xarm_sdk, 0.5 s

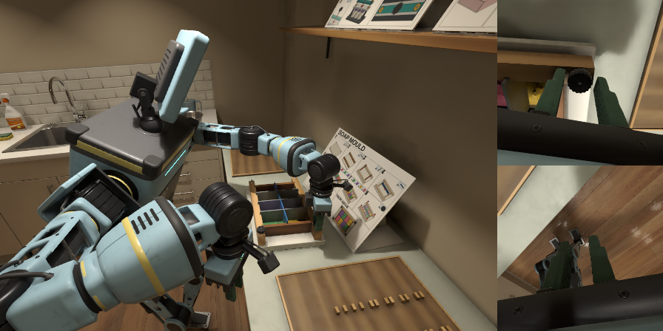R 420 -360 201, 0 0 -100, -24 -97 0, 22. L 623 -20 89, 0 0 -100, 8 -100 0, 36. Base. Camera 519 -677 674, -15 86 -49, 99 15 -4
right.set_servo_cartesian([420.1, -359.8, 200.7, -180.0, 0.2, -14.0])
right.set_gripper_position(168)
left.set_servo_cartesian([622.6, -20.1, 89.1, -179.9, 0.0, 4.3])
left.set_gripper_position(279)
base.move(0.0, 0.0, 0.0)

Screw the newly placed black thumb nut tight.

right.set_servo_cartesian([420.1, -359.8, 200.4, -180.0, 0.3, -14.0])
left.set_servo_cartesian([622.6, -20.2, 89.0, -179.8, -0.1, 71.8])
